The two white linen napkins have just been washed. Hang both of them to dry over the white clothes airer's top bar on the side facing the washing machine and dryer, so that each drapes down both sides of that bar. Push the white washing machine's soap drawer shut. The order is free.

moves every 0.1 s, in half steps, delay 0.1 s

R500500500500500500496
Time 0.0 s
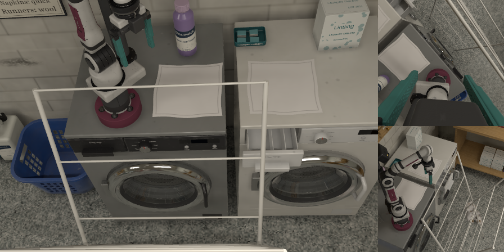C555 R448698447500600500428500430080

R510510503
R525526510500500500488
R544544517
R561562523500500500492
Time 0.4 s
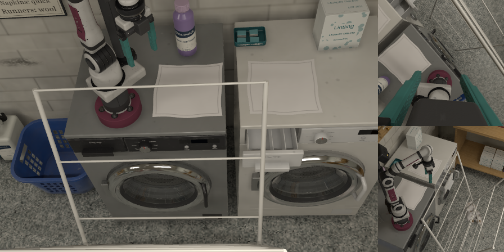C555 R452702448500600500428500430068

R571570527
R573572527500500498492
R573574527501500496500
R573574527501500496492
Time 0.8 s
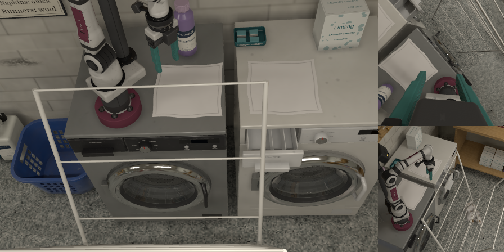C555 R467718454498600499428498430052

R576576522501498496500
R575576515501494494493
R573578511499492492500
R574580505497490491493
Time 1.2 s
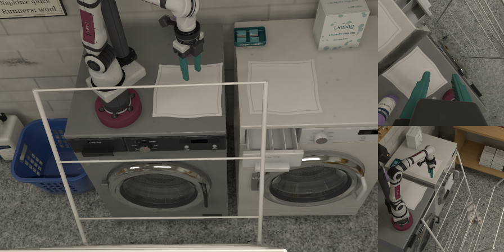C555 R483734459500600499430499428037

R575580497497486491500
R574580491498484490494
R571580484498482488500
R570580478496478487495
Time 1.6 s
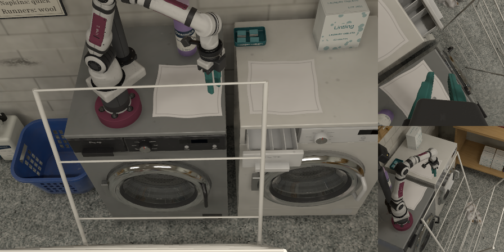C555 R499752458504600498438501421024

R569580472494476487500
R568580466494474485495
R566580462494470485500
R565578457494468483495
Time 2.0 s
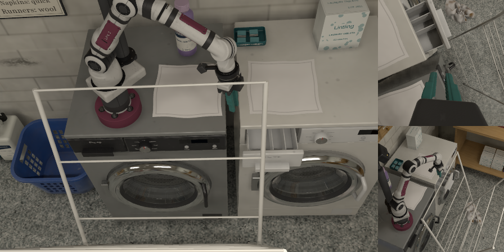C555 R515772451514599497457503410014

R564576453493470483500
R564576453493470483500
R563578455493468483500
R563578455492470485492
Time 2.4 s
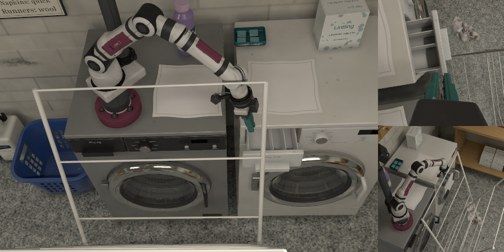C555 R527787443524597498476504403008

R557580458492474487500
R550582463494478487500
R539584469496484489500
R528586476497490493500
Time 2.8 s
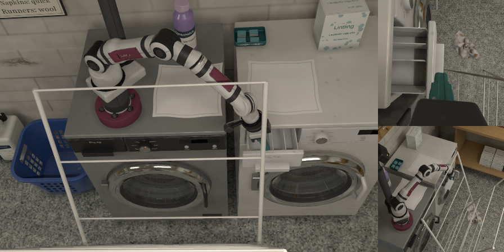C555 R539805435532595499494501400000

R521586481
R516586486499498496500
R514570504
R510548530
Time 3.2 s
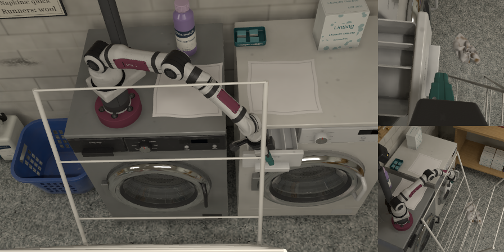C555 R543823432533594500498501400000

R507524548
R502510555
R501502559
R502502557
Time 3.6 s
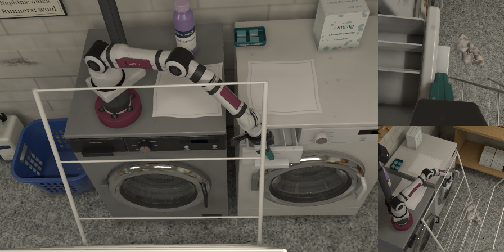C555 R544828444535594499498500400000

R502502557
R501502559
R500502551
R500502538
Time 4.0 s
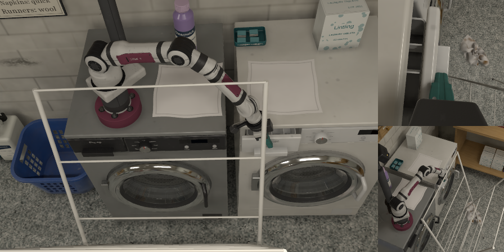C555 R544828454535594499498500400000

R500502524
hold
hold
hold
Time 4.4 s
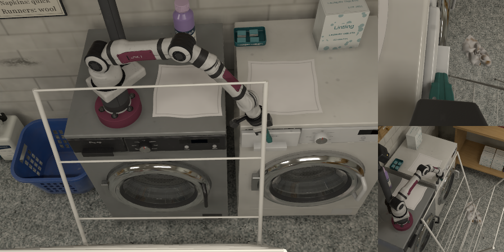C555 R545828459534594499498500400000

R500502502
R501502504
R501502506
R501502506
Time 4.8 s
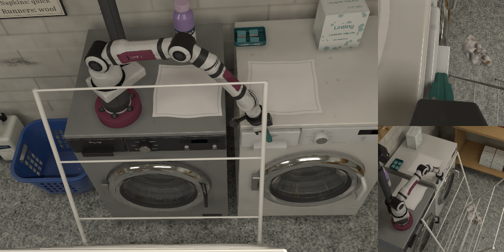C555 R545828459534594500498500400000

R501502508
R501502508
R501502508
R501502506
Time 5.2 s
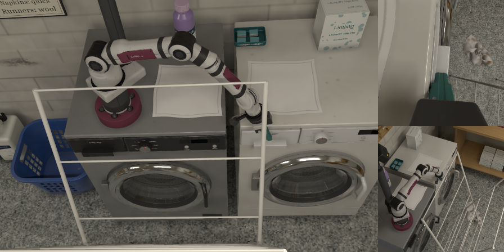C555 R545828461534594500498500400000

R501502506
R500502510
R500500500
hold
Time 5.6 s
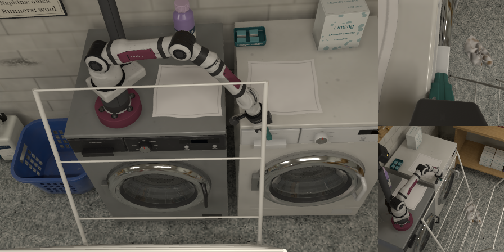C555 R545828462534594500498500400000

hold
hold
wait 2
R500484488
R499462478
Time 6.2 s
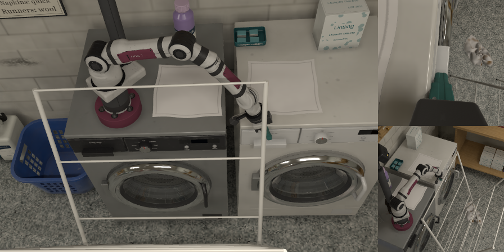C555 R545828461534594500498500400000

R499434480
R500412488500500500514
R502404498500500500506
R508406511500500500522
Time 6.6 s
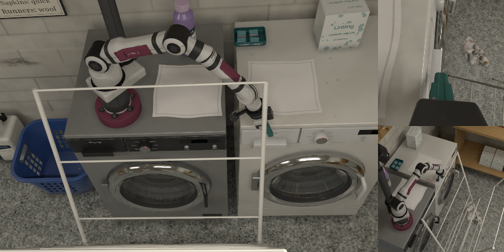C555 R544812458535594500498500400000

R518426539500500500500
R531446565498502498540
R538468583499502494531
R541482589501502494539
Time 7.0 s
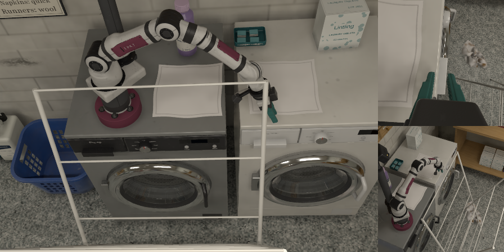C555 R548798466536593499497499400029

R541490591501500494500
R541490589499500494522
R534492572501500494500
R524494552501500494500
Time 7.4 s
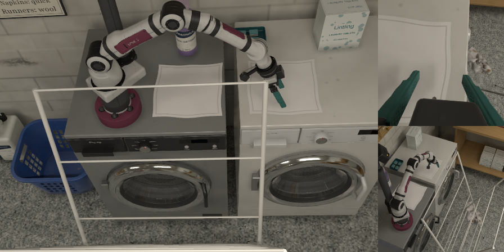C555 R558794487540592497496499400080

R512496528
hold
hold
hold
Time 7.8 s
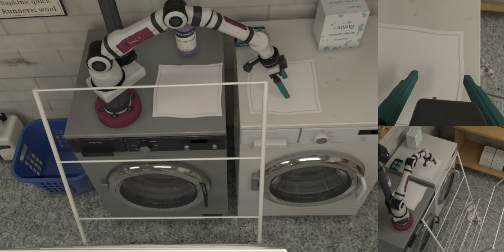C555 R560794492542591497496499400080

hold
R502514498
R502532498
R500550498502500500500
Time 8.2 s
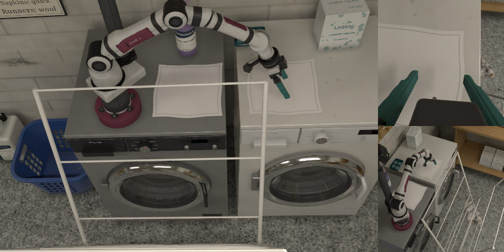C555 R560796492542591498496499400080

R498560498
R498560498
R500550500
R500532500
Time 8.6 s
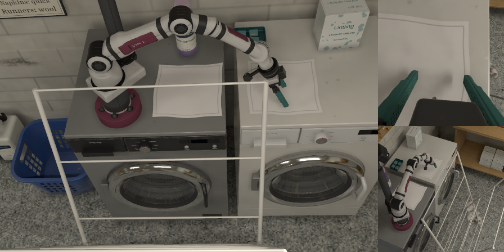C555 R560807492542591498496500400080

R500516500
R500506500
hold
R500500500
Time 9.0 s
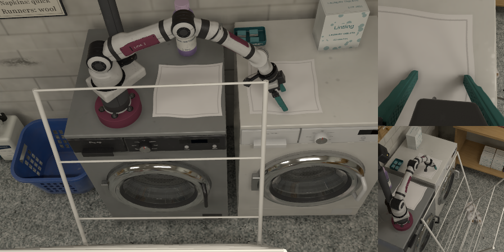C555 R560812492542591498496500400080

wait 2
R500502500
R502502500
R502502500
hold
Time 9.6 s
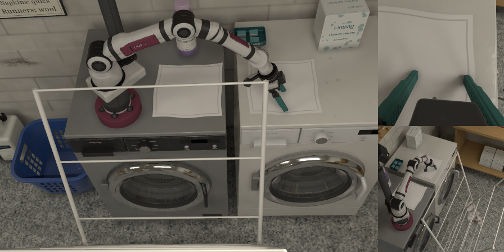C555 R560812492542591498496500400080

R500504500
R502504500500502500461
hold
R500504500
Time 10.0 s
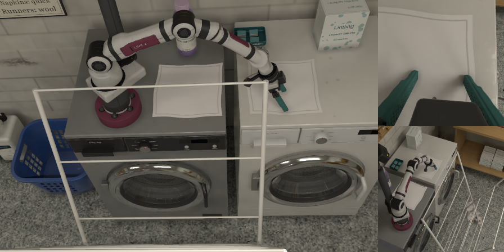C555 R561812492542591498495500400075

hold
R500506500
hold
hold
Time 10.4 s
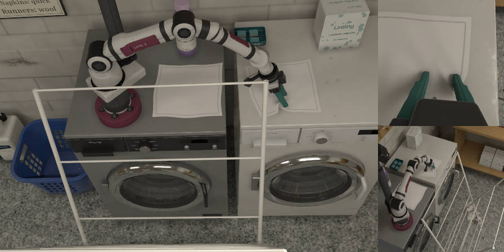C555 R561812492542591498495500400041

hold
R498508500500498502490
R498508500500498502490
R500508500502500500490
R498508500502500500490
R498508500500500502490
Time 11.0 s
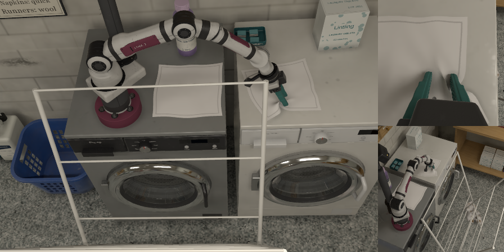C555 R561812492542591499496500400031

R498508500500500502490
R498508500500500500490
R498508498500500500490
R498508500500500502491
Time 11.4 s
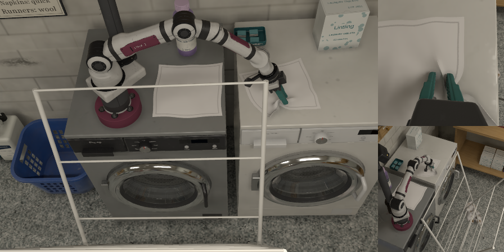C555 R561812492542591499496501400018

R498508500498500502494
hold
R496506499500500502504
hold
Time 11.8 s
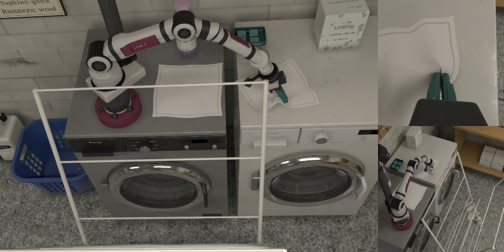C555 R561812492542591498496500400003

hold
hold
hold
hold
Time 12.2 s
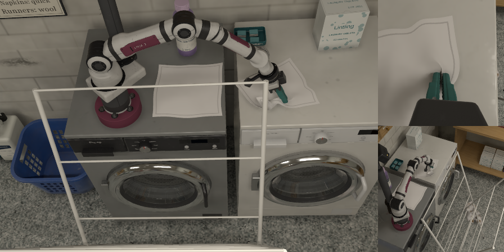C555 R561812492542591498496500400004

R500502500500500500495
R500504500
R498502500
R498498502
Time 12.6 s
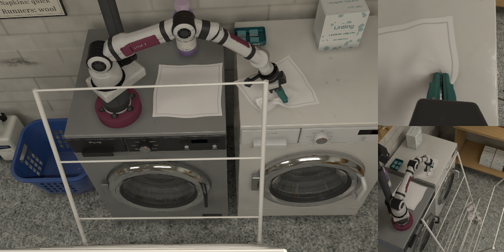C555 R561812492542591498496500400002

R499482504
R501464506
R501442508
R500424510
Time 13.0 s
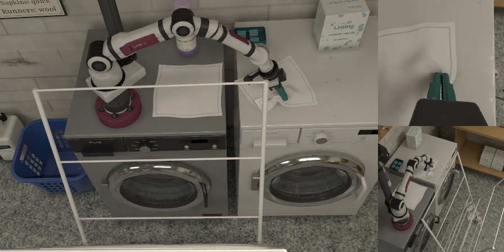C555 R561808493542591498496500400002

R496416512
R490414511
R483414506
R475412502
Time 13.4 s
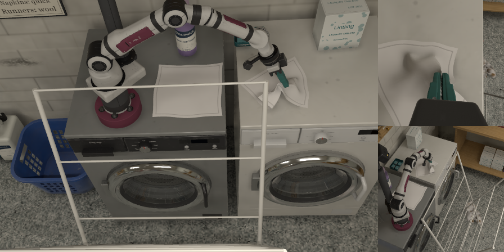C555 R560791495542591498496500400002

R466412497
R458412494500498502500
R451416489
R446418486500498502500
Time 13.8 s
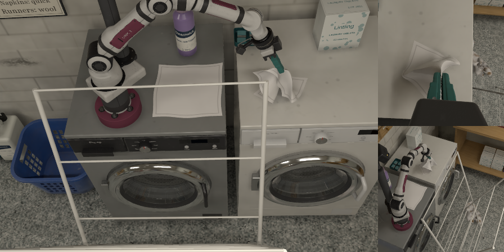C555 R553771494543590498496500400002

R444418483
R444420483499498504500
R453436487
R465454491
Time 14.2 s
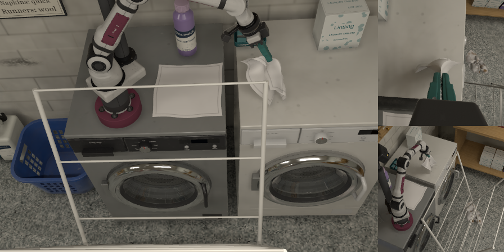C555 R540751490542591499498500400002

R481476495
R494492497
hold
hold
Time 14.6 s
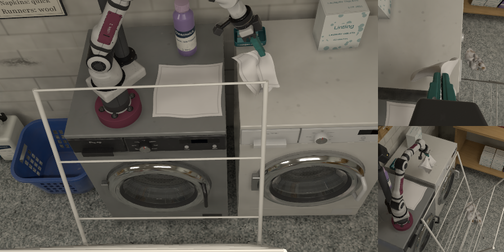C555 R536747490541591499498500400002

hold
hold
hold
hold
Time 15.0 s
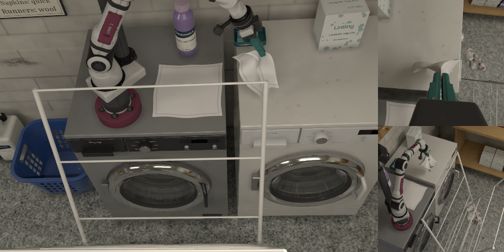C555 R536747489541591499498500400002

hold
hold
hold
hold
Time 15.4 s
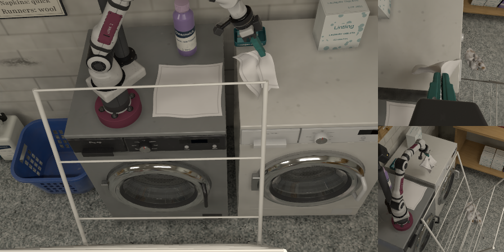C555 R536747489541591499498500400002

hold
hold
hold
hold
